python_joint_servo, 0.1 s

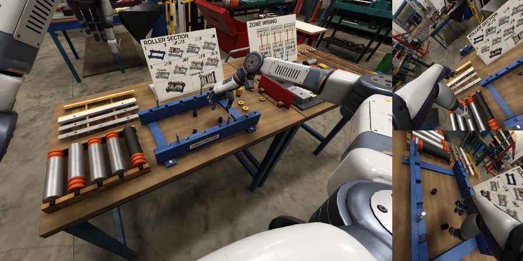R joints 84 68 -90 81 115 -56 -46, 585 -390 91, 0 0 -100, 64 77 0, 40, tips 15 19 124, 23 74 125, 6 74 126, -10 40 66, -21 39 60. L joints 95 -5 -46 66 38 -111 47, 623 -51 391, 0 0 -100, -100 0 0, 96, tips 15 12 123, 21 -106 124, 4 -106 125, -13 -107 122, -28 -104 102. Torso joints 684. Base. Camera 121 -36 546, 61 -31 -72, -45 -89 0
right.servo_j([1.469, 1.188, -1.576, 1.418, 1.999, -0.971, -0.804])
right.gripper.move(0.040)
right.move_thumb(0.015, 0.019, 0.124)
right.move_index(0.023, 0.074, 0.125)
right.move_middle(0.006, 0.074, 0.126)
right.move_ring(-0.010, 0.040, 0.066)
right.move_little(-0.021, 0.039, 0.060)
left.servo_j([1.658, -0.093, -0.797, 1.144, 0.658, -1.932, 0.824])
left.gripper.move(0.096)
left.move_thumb(0.015, 0.012, 0.123)
left.move_index(0.021, -0.106, 0.124)
left.move_middle(0.004, -0.106, 0.125)
left.move_ring(-0.013, -0.107, 0.122)
left.move_little(-0.028, -0.104, 0.102)
torso.move(0.684)
base.move(0.000, 0.000, 0.000)

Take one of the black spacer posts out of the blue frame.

right.servo_j([1.430, 1.176, -1.575, 1.385, 2.014, -0.946, -0.846])
right.gripper.move(0.041)
right.move_ring(-0.010, 0.041, 0.066)
left.servo_j([1.658, -0.094, -0.798, 1.140, 0.658, -1.931, 0.823])
